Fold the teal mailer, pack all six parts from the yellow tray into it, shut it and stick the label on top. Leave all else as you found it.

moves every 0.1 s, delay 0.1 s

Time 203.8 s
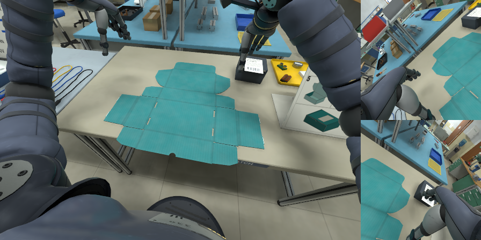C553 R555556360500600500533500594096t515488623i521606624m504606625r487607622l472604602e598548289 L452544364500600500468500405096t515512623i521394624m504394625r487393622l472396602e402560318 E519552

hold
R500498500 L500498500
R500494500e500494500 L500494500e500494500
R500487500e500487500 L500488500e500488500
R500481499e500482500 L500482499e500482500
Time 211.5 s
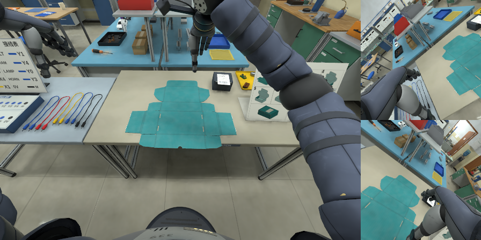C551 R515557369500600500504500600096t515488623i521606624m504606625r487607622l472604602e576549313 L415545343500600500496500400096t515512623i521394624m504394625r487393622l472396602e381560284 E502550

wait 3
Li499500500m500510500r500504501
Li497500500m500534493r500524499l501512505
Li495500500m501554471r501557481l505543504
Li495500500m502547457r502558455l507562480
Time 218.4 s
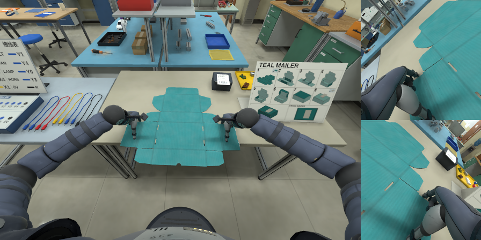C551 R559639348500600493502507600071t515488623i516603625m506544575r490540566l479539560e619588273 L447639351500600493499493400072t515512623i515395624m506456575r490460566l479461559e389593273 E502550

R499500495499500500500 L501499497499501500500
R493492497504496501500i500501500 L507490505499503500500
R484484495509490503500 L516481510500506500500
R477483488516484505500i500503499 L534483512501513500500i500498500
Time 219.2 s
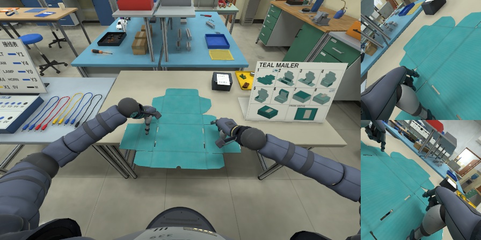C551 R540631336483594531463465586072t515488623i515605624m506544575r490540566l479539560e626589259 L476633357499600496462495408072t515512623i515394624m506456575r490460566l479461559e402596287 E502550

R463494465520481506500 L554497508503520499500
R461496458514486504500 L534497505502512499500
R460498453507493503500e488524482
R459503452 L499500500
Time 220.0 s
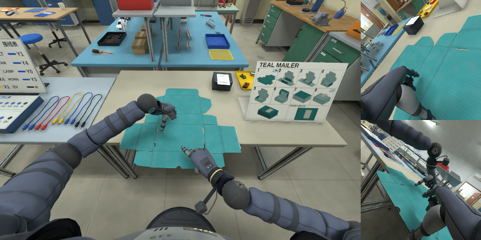C551 R509635303472586543452448571071t515488623i515604624m506544575r490540566l479539560e611611240 L488632359499600498449498414072t515512623i515394624m506456575r490460566l479461559e412597293 E502550

R493505492
hold
hold
hold
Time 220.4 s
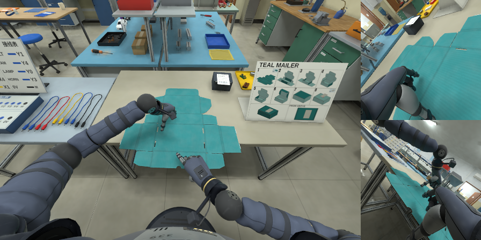C551 R507636301472586543452448571071t515488623i515604624m506544575r490540566l479539560e610613238 L488632359499600498449498414072t515512623i515394624m506456575r490460566l479461559e411597293 E502550

R500500500
R499503500t500508501i500492501 L499506499500501500500
R497509500t500512501i500488501 L499517499500502500500
R496514500t500513501i500489500 L499522499e499504496
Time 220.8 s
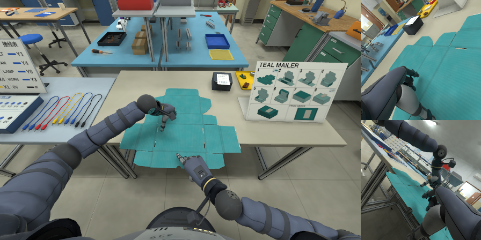C551 R507638301472586543452449571060t515495624i515596627m506544575r490540566l479539560e609613238 L488636359499600498448498415072t515512623i515394624m506456575r490460566l479461559e411598292 E502550

R495514500t500510497i500494498 L500519500500501500500
R495513499500501500500t500511491i500491488e494504498 L500515500
R495514499t501513483i501488482 L499516499
R497511508i501490485 L499517499
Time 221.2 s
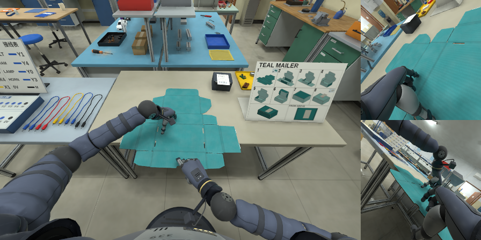C551 R505644301472586543453448571036t516512615i516580615m506544575r490540566l479539560e607616238 L488640360500600500447500415072t515513623i514395624m506456575r490460566l479461559e411599292 E502550

R501506522t499505496i499500500l500500499
R502497529t500510498i501492499m500500497r500501498l500500498 L498517499i502499500
R501488525t500502499i500500499m500500499r500501500l501500500 Lt501498501
R501480518t500507497i501492495m500500499r500500499l500500499 L498517499
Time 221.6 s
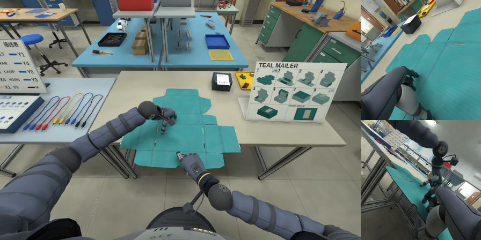C551 R505643310472586543453448572023t516521608i516573609m506544573r490540565l479539559e606615244 L488640360501600501447501415073t514514622i514395624m506456575r490460566l479461559e411599291 E502550

R501473514t500498498i500502498m500500502r500500501l500500501 Lt501497501
R501471516m500500501e503493523 Li502499500
R500473522t499500497e501492527 Li503499500
R500477526e500492528
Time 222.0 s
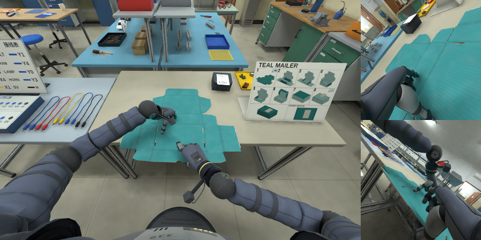C551 R505632316472586543453448572028t518516607i516575607m506544574r490540566l479539560e606613253 L488640361500600500447500415073t515514622i514395624m506456575r490460566l479461559e411599292 E502550

R500481530t497502498e498492527 Lt501496502
R501488534t498502498e498491525 Li503499500
R501494536e497491522
R501501535t499503498e497493519 Lt501496501i503499500
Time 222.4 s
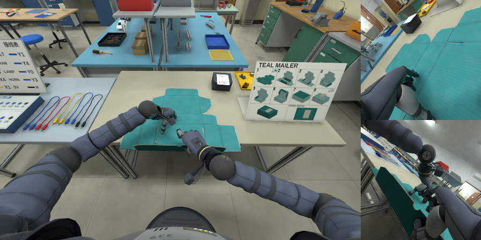C551 R505627328472586543453449572027t518518606i516575607m506544574r490540566l478539560e606610263 L488640361500600500447500415073t515513623i515394623m506456575r490460566l479461559e411599292 E502550

R502507533t498502498
R502512529
R502514523 Li503500501
R502512516
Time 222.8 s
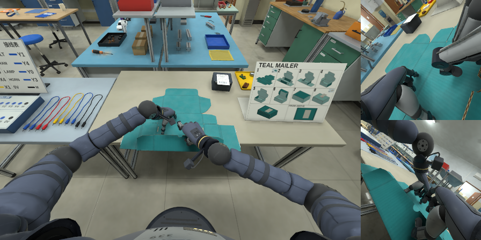C551 R505630338472586543453448572025t517520605i516575607m506544574r490540566l478539560e604608267 L488640361500600500447500415073t515513623i515393623m506456575r490460566l479461559e411599292 E502550

R502508510t498499500
Lt501496502i504502501
L499517499498501501500
Rt497499500
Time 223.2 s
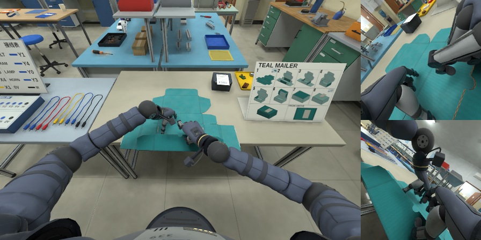C551 R505630339472586543453448572025t518520605i516575607m506544574r490540566l478539560e604608268 L488640361500600500447500415073t516512623i515392623m506456575r490460566l479461559e411599292 E502550

Li504503501
Rt496498500 Li503504501
Rt496498501
Lt500496501i503506503
Li503509503
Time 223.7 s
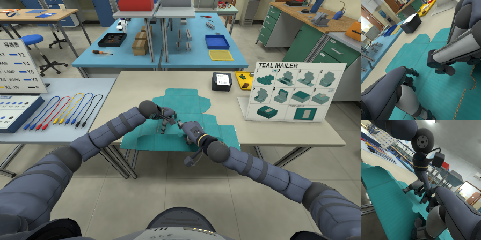C551 R505630339472586543453448572026t518518606i516575607m506544574r490540566l478539560e604608268 L488640361500600500447500415073t516513623i515393623m506456575r490460566l479461559e412599293 E502550

Li503511504
Lt500495501i503512504
Li503513504
Rt497499501 Li503515504
hold
Lt500494501
hold
Rt496499500
hold
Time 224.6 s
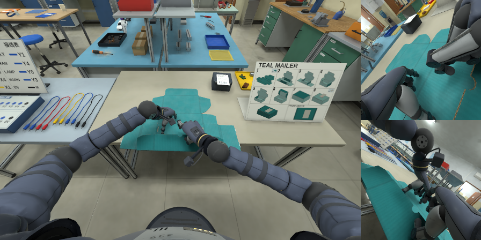C551 R505630339472586543453448572027t518518606i516575607m506544574r490540566l478539560e604608268 L488640361500600500447500415073t515513622i515394623m506456575r490460566l479461559e411599292 E502550

hold
Rt497499501 Lt499494501
R502508507
hold
hold
hold
hold
Rt496499500
Lt499494501
Rt496499501
Rt497499501
hold
Rt497500501
hold
hold
hold
Rt496499501
hold
hold
Lt498494501
hold
hold
hold
hold
Rt495499501
hold
hold
hold
Rt495500501
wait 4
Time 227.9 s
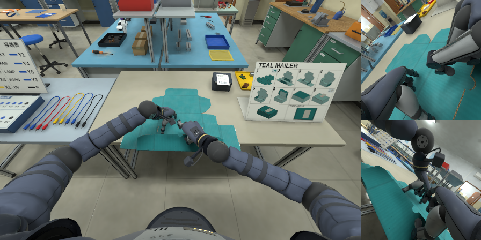C551 R505630339472586543453448572026t517518606i516575607m506544574r490540566l478539560e604608268 L488640361500600500447500415073t515513622i515394623m506456575r490460566l479461559e411599292 E502550

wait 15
Rt495499502
hold
hold
R502504501
R501494486
R501486472498501499500
R503484465494502497500e506498496
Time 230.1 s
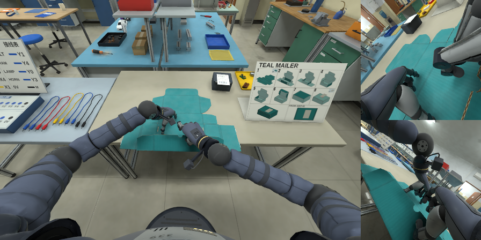C551 R505626332473586543453449572027t513518608i516575607m506544574r490540566l478539560e605609265 L488640360501600501447501415073t515514622i515395624m506456575r490460566l479461559e411599291 E502550

R509485475489503493500t500499500
R519484498481502488500t502500499 Li502514504
R529484517476499484500t504501498
R538491531477492483500 Lt497494501
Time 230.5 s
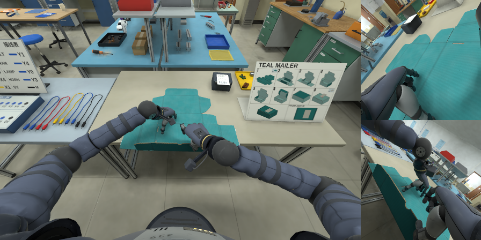C551 R514620327488597521449476583027t515518607i516575607m506544574r490540566l478539560e607600276 L488640361501600501447501415073t515514622i515395624m506456575r490460566l479461559e411599292 E502550

R544500539479484485500
R547505543484479489500
R546507543490475494500
R543510540496472499500
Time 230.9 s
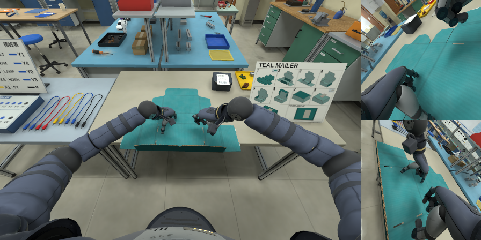C551 R533621343504600497425505566026t516519606i516575607m506544574r490540566l478539560e614583284 L488640361500600501447501415073t515514622i515395624m506456575r490460566l479461559e411599292 E502550

R540512538500470502500
R538517538502471505500
R536522539503474507500
R532530539504483509500
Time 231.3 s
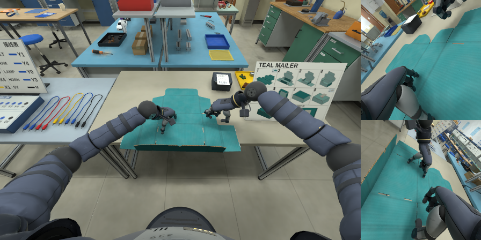C551 R552628361496600500404496527026t516519606i516575607m506544574r490540566l478539560e612582286 L488640361500600501447501415073t515514622i515395624m506456575r490460566l479461559e411599292 E502550

R527535539504493511500
R517527527503498508500
R506513512
Li503513503
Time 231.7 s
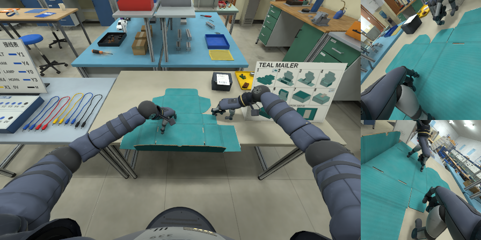C551 R557636369486599503404486523026t516519606i516575607m506544574r490540566l478539560e605586290 L488640360501600501447501415073t515514622i515395624m506456575r490460566l479461559e411599291 E502550

hold
hold
Lt498494501
hold
R501504503
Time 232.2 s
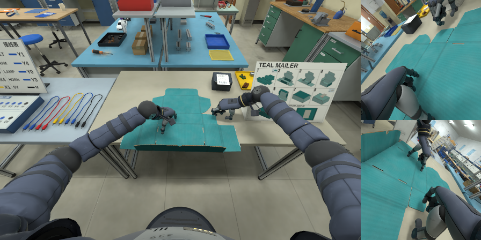C551 R557636369487599504404486523026t516519606i516575607m506544574r490540566l478539560e605586290 L488640361501600501447501415073t515514622i515395624m506456575r490460566l479461559e411599292 E502550

R501504504
hold
hold
hold
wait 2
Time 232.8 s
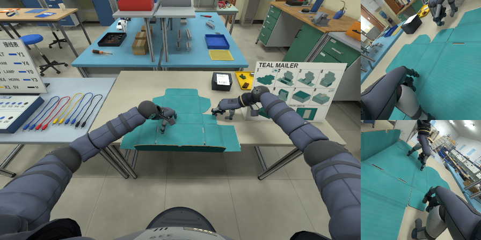C551 R557637370487599504404486523026t516519606i516575607m506544574r490540566l478539560e605586290 L488640361501600501447501415073t515514622i515395624m506456575r490460566l479461559e411599292 E502550

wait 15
R499503502
R494509504
R488515506
R487517506499499500500
R489515505 Lt499494502
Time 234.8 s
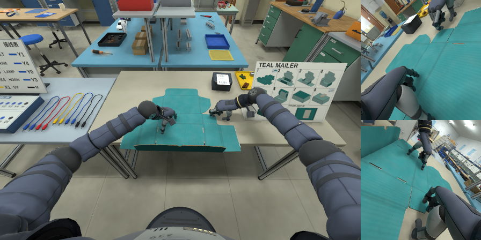C551 R553641371487599503404486523026t516519606i516575607m506544574r490540566l478539560e601588292 L488640361501600501447501415073t515514622i515395624m506456575r490460566l479461559e411599292 E502550

R491511504
R492508503
R491507502
R489506502
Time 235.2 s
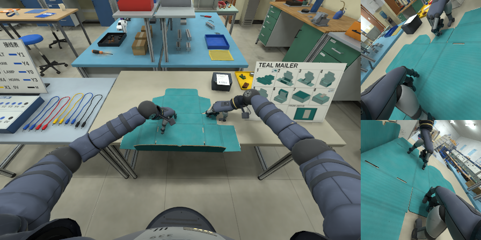C551 R550643372487599504404487523026t516519606i516575607m506544574r490540566l478539560e598589294 L488640361501600501447501415073t515514622i515396624m506456575r490460566l479461559e411599292 E502550

R486505502e497500502
R486503502500500502500t501499501 Lt499494501
R490499501500501507500
R492494501500503512500t501502500
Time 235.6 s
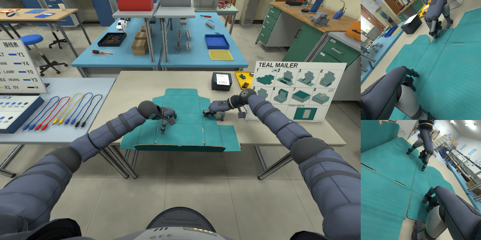C551 R546642372484599504404483524029t515516608i516575607m506544574r490540566l478539560e598589294 L488639361500600501447501415073t514514622i515396624m506456575r490460566l479461559e411599292 E502550

R493490502500504515500
R493488502501505517500t503505498 Lt499494501
R493488502501505518500t503506497 Lt499493502
R491489502501505519500t503507497 Lt500494501
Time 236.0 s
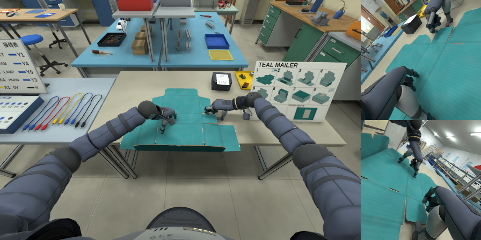C551 R546637372463593507412462530030t515515608i516575607m506544574r490540566l478539560e599593289 L488639361500600501447501415073t514514622i515396624m506456575r490460566l479461559e410599292 E502550

R490491502502505519500t504507497 Lt500494501i504513503
R490492502503506518500t503506497
R490493502503506518500t504505498 Li505512503
R489495502503505518500 Lt502494501
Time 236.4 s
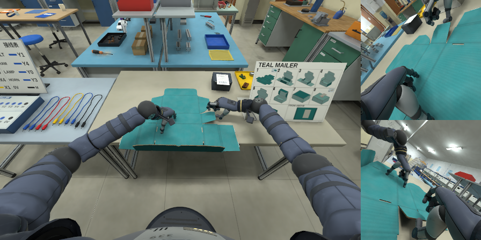C551 R544630373439578516430438534022t517523604i516575607m506544574r490540566l478539560e599599285 L487639361500600501447501415072t513513622i515396624m506456575r490460566l479461559e410599292 E502550

R490497501503503518500
R492497501503501517500t502498501e489511496
R500494502501500509500t501496502 Lt502495502
R510495502499499498500t500495503
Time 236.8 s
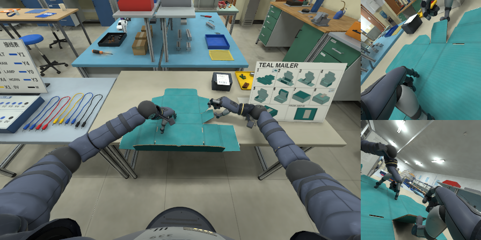C551 R543626373427566519442426533023t518522604i516575607m506544574r490540566l478539560e597602283 L488639361500600501447501415072t514514622i516396624m506456575r490460566l479461559e411599291 E502550

R511506502500496487500t500496502
R508522502500492480500t498498501 L500518496t502494501
R506531502500491476500
R503531503500491477500
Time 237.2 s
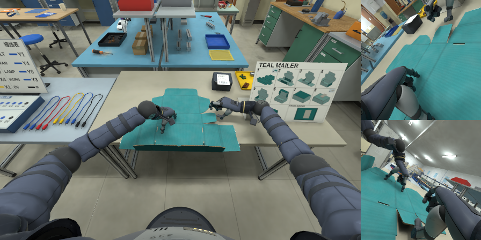C551 R547634372445582513422444526026t517518606i516575607m506544574r490540566l478539560e599596287 L488639361501600501447501415072t515513622i516397624m506456575r490460566l479461559e411599291 E502550

R495522503500494483500
R486510503500497491500
R482494503500498496500
R480482502
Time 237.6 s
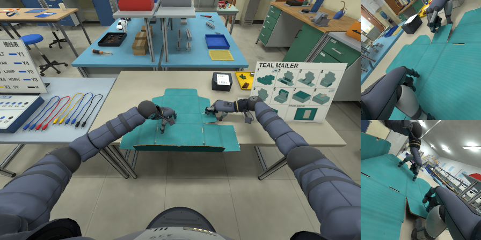C551 R543638373459591510412458521026t516518606i516575607m506544574r490540566l478539560e597594291 L488639361500600501447501415072t515513622i516396624m506456575r490460566l479461559e411599292 E502550

R479476503e505493502 Li503512503
R477477502
R473481503
R469488502
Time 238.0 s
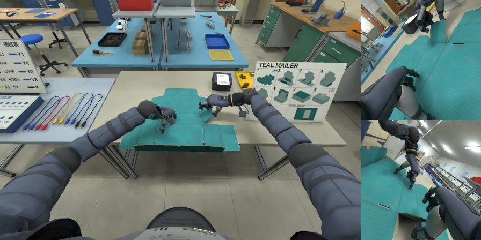C551 R531627373459591510412458520027t516518607i516575607m506544574r490540566l478539560e597592292 L488639361500600501447501415072t515513622i515396624m506456575r490460566l479461559e411599292 E502550

R467495502t500501500
R467503503
R468511503 Lt503495501
R471517504
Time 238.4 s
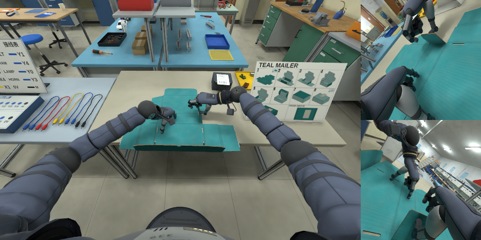C551 R519628373459591510412458520027t516518607i516575607m506544574r490540566l478539560e591593295 L488639361500600501447501415072t515513622i516396624m506456575r490460566l479461559e411599292 E502550

R476524504
R481527503
R489519502 Li503512503
hold
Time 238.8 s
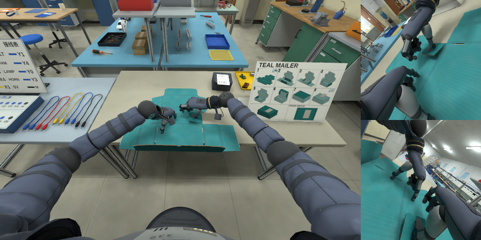C551 R511636373459591510412458520026t516519607i516575607m506544574r490540566l478539560e583596296 L488639361500600501447501415072t515513622i516396624m506456575r490460566l479461559e411599292 E502550

hold
R503500502
R512489503e513493500
R523477503e522488499
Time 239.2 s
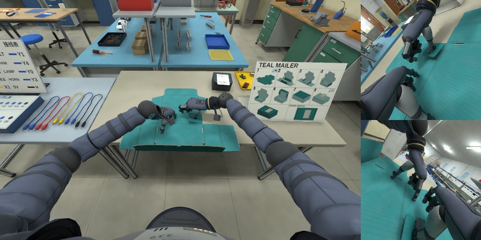C551 R513634373459591510412458520026t516519607i516575607m506544574r490540566l478539560e586595296 L488639361501600501447501415072t515513622i516396624m506456575r490460566l479461559e411599292 E502550

R532475502
R537480501499500498500
R537482500497500490500
R536482498495501483500
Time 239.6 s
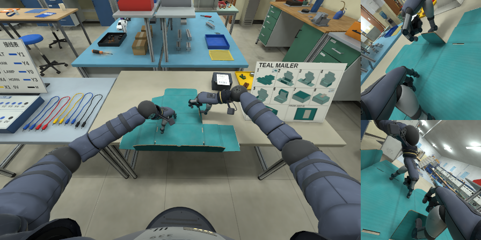C551 R527624373465593509409464521026t516519607i516575607m506544574r490540566l478539560e596589295 L488639361500600501447501415072t515513622i515396624m506456575r490460566l479461559e411599292 E502550

R537485488494503482500
R539492475494505485500
R541498465495507488500e544486471 Li502512503
R541501460496508491500e545486464
